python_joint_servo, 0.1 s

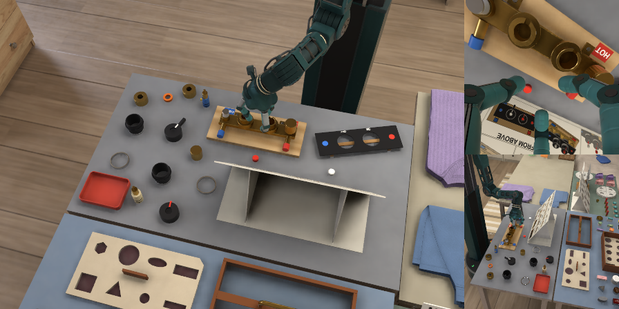R joints 7 3 105 -37 -92 -115, 402 -105 125, -1 1 -100, -20 98 1, 46, tips 0 -31 153, 27 16 152, -27 16 152. Torso joints 837. Base. Camera 1197 227 1321, -46 -25 -85, -43 90 -3
arm.servo_j([0.122, 0.046, 1.825, -0.649, -1.610, -2.005])
arm.gripper.move(0.046)
arm.move_thumb(0.000, -0.031, 0.153)
arm.move_index(0.027, 0.016, 0.152)
arm.move_middle(-0.027, 0.016, 0.152)
torso.move(0.837)
base.move(0.000, 0.000, 0.000)

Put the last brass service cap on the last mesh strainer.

arm.servo_j([0.237, 0.123, 1.737, -0.582, -1.469, -2.174])
arm.move_index(0.026, 0.015, 0.152)
